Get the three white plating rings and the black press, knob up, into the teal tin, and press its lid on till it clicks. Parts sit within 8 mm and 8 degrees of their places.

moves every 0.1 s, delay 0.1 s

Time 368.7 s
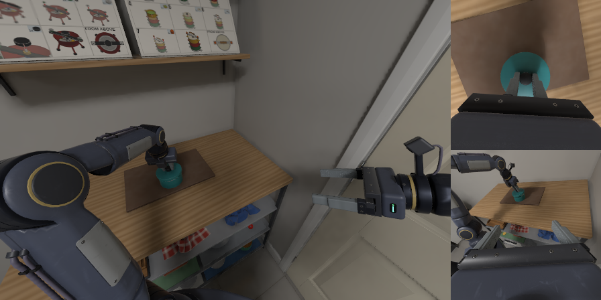C536 R553572314425543550560514578110e573544210 L432620378494594532598500518026e432542284

L500506499
L500505499
L499505499
L500503499
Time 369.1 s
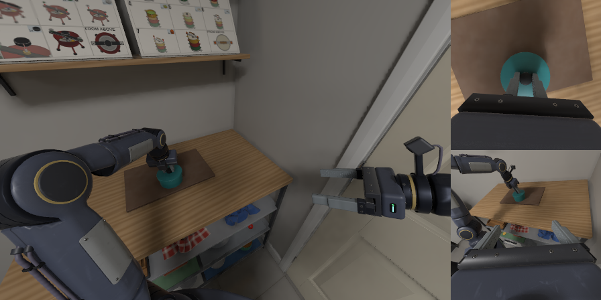C536 R553572314425543550560514578110e573544210 L432623378494594532598500518026e432542285

L500502499
hold
hold
L500504499
L500507499
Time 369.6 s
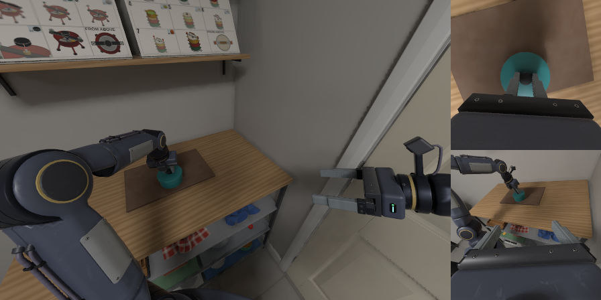C536 R553572314425543550560514578110e573545210 L432624378494594533598500518026e432542285

L500510499
L500513499
L500513499
L500513499
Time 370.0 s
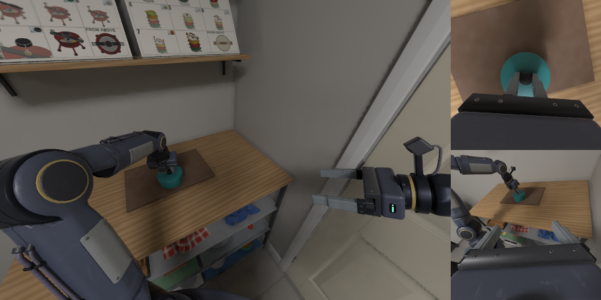C536 R553572314425543550560514578110e573544210 L432625378494594534598500518026e432542286

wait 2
L500508499
L500504499
L500500499
L500497499
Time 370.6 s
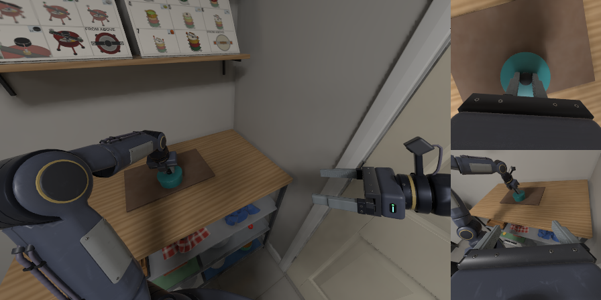C536 R553572314425543550560514578110e573544210 L432625378494594533598500518026e432542285

L500495499
L500494499
hold
hold
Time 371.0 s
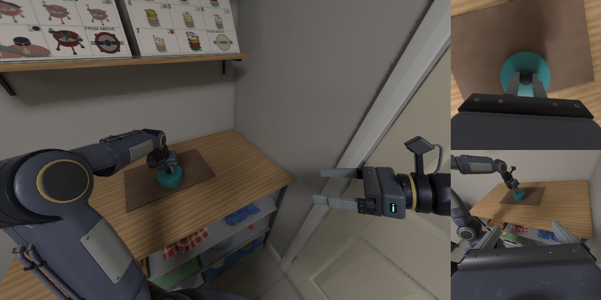C536 R553572314425543550560514578110e573545210 L432624378494595532598500518026e432542285

hold
L500498499
L500499499501500500519
L500500499
hold
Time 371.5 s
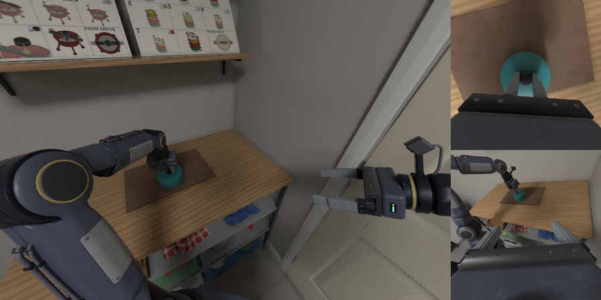C536 R553572314425543550560514578110e573545210 L432624378494594533598500518034e432542285

hold
L500499499500500500540
L500492499500500500540
L500482498500500500540
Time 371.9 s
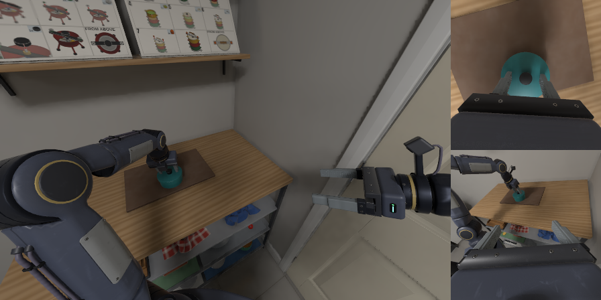C536 R553572314425543550560514578110e573544210 L432623378494594533598500518073e432542285

L501467496500500500537
L501455493
L502453490
L501460489
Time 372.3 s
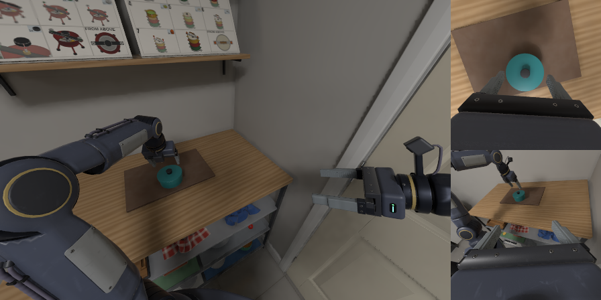C536 R553572314425543550560514578110e573544210 L432607375494594533598500518105e430541279

L501469491
L501480493
L501490496
hold
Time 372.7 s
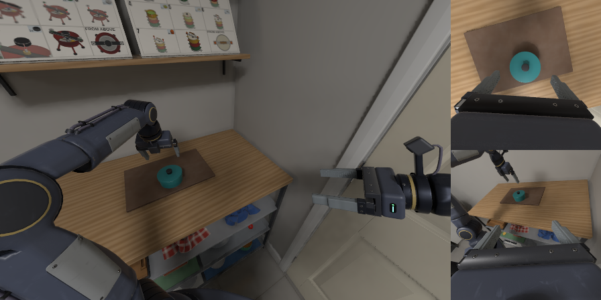C536 R553572314425543550560514578110e573544210 L433597373494594533598500518110e429541276

hold
hold
hold
hold
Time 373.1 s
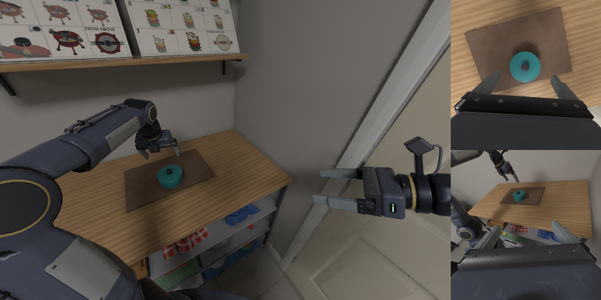C536 R553572314425543550560514578110e573544210 L433597373494594533598500518110e429541276

hold
hold
hold
hold
